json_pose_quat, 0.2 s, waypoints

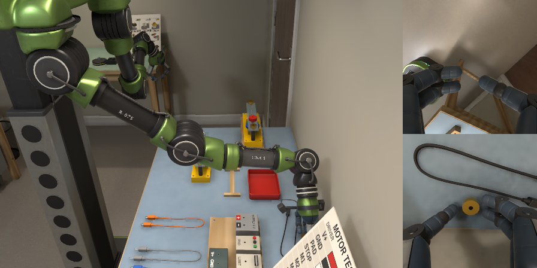R 717 -228 22, 5 -1 -100, -10 100 -1, 33, tips 0 -26 145, 12 25 147, -12 25 146. L 100 759 142, 0 0 -100, 85 53 0, 22, tips 0 20 130, 12 -19 130, -12 -19 131. Base. Camera 499 -1005 851, -9 85 -51, 100 7 -5
{"right": {"position": [0.717, -0.228, 0.022], "rotation": [0.023, -0.049, 0.999, -0.005], "gripper": 0.033, "thumb": [0.000, -0.026, 0.145], "index": [0.012, 0.025, 0.147], "middle": [-0.012, 0.025, 0.146]}, "left": {"position": [0.100, 0.759, 0.142], "rotation": [0.001, 0.486, 0.874, -0.001], "gripper": 0.022, "thumb": [0.000, 0.020, 0.130], "index": [0.012, -0.019, 0.130], "middle": [-0.012, -0.019, 0.131]}, "base": [0.000, 0.000, 0.000]}

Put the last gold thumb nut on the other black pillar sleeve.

{"right": {"position": [0.717, -0.228, 0.019], "thumb": [0.000, -0.025, 0.145], "middle": [-0.012, 0.026, 0.146]}}
